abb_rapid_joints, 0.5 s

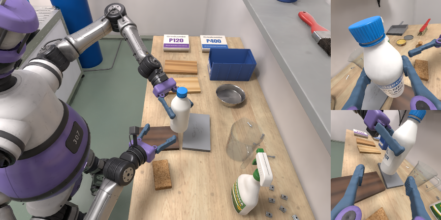R joints 53 42 -60 121 -132 32 13, 499 -13 167, 51 82 -25, 86 -50 11, 100. L joints 110 45 -114 111 45 -14 58, 574 65 216, 60 -71 -36, -76 -64 0, 71. Torso joints 249. Camera 532 -440 779, -2 66 -75, 100 3 0
T_ROB_R: MoveAbsJ [52.8,41.7,-59.9,120.8,-131.8,32.2,13.1], vmax, fine, tool0;
T_ROB_R: g_MoveTo 100.0;
T_ROB_L: MoveAbsJ [110.2,44.9,-113.9,111.1,45.4,-13.9,58.4], vmax, fine, tool0;
T_ROB_L: g_MoveTo 71.3;
Set_torso [249.3];

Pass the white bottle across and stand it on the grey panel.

T_ROB_R: MoveAbsJ [43.0,36.5,-53.7,122.2,-148.6,36.2,26.7], vmax, fine, tool0;
T_ROB_L: MoveAbsJ [110.5,44.9,-114.0,111.2,45.6,-13.9,58.4], vmax, fine, tool0;
T_ROB_L: g_MoveTo 55.3;
